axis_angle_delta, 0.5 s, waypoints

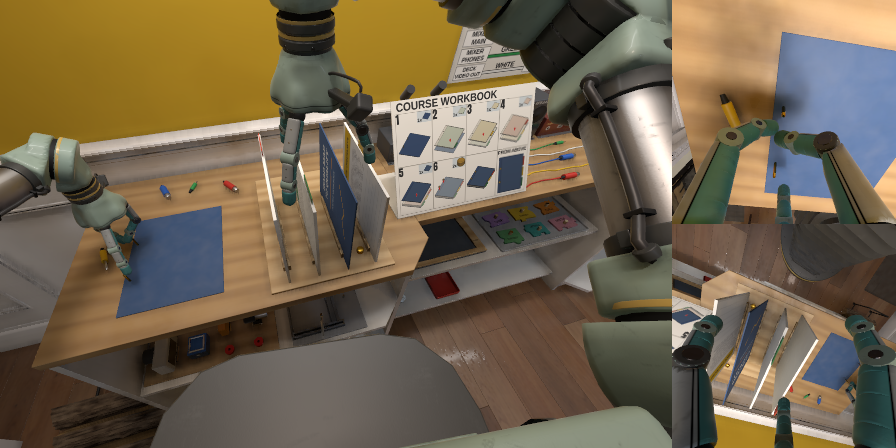R 450 -31 333, 0 0 -100, 0 100 0, 142, tips 0 -82 147, 71 41 147, -71 41 147. L 593 421 47, 2 1 -100, 71 -70 1, 61, tips 0 -4 139, 13 -8 146, -83 -48 140. Base. Head -9 49. Camera 104 -10 587, 65 -10 -75, -15 -99 0

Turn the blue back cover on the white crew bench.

right position: 0.0 0.0 0.0; rotation: 0.94 0.34 -0.02 0.1
left position: 0.8 0.0 -2.7; rotation: 0.07 -0.65 -0.76 2.7; gripper: 6.1; index: 0.0 0.0 0.0; middle: 0.0 0.0 0.0
base: 0.0 0.0 0.0
